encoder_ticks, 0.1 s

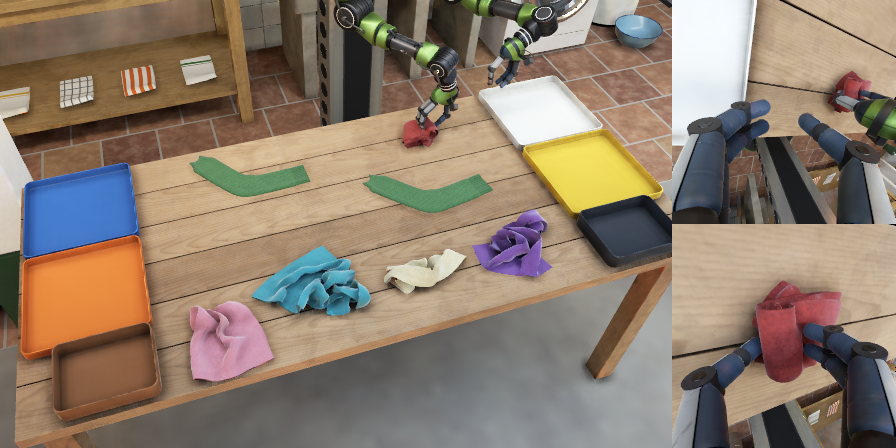R joints -30 16 70 14 -77 120, 494 -1 50, -1 -40 -92, -3 -92 40, 40, tips 0 -29 145, 12 28 147, -12 28 147. L joints 21 11 87 63 -110 88, 508 234 161, 1 -37 -93, 4 -93 37, 29, tips 0 24 146, 12 -22 147, -12 -23 147. Torso joints 757. Base. Camera 1883 -969 1393, -61 27 -74, 41 91 0
1701,2228,2842,2211,1175,3414,40,0,-29,145,12,28,147,-12,28,147,2286,2168,3038,2761,797,3046,29,0,24,146,12,-22,147,-12,-23,147,757,0,0,2048

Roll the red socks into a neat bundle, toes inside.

1738,2192,2916,2324,1184,3366,40,0,-29,145,12,28,147,-12,28,147,2286,2168,3037,2761,797,3046,29,0,24,145,12,-23,146,-12,-22,147,757,0,0,2048
